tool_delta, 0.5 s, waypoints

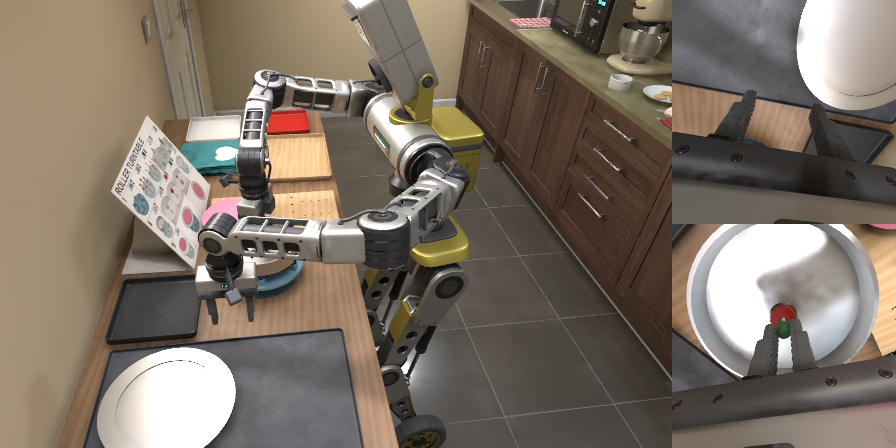R -193 785 998, 0 100 0, 26 0 97, 15. L -206 757 694, -1 100 0, -99 -1 -12, 60. Base. Camera 921, 0 60 80, 100 0 0

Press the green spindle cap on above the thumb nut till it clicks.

R500499509500500500485 L500500500 B500500500
